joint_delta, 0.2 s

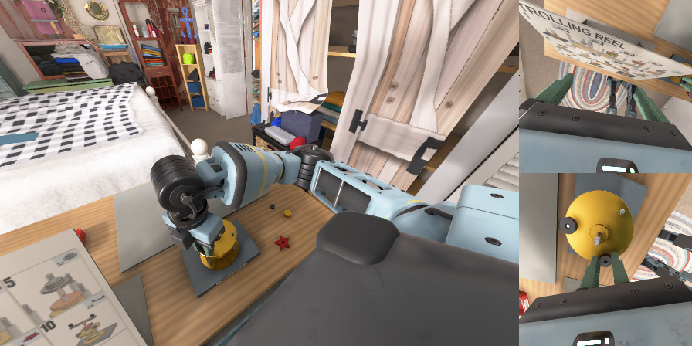R joints 99 29 -71 117 -100 106 150, 419 -95 109, 1 0 -100, -91 -41 -1, 22. L joints 4 138 40 105 133 -86 40, 436 283 338, 0 0 -100, 0 -100 0, 110. Torso joints 407. Base. Head -42 39. Camera 177 -56 504, 58 -52 -63, -66 -75 0

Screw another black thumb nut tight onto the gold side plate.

R496501501501498500526491 L500501500500500500500500 B500500500
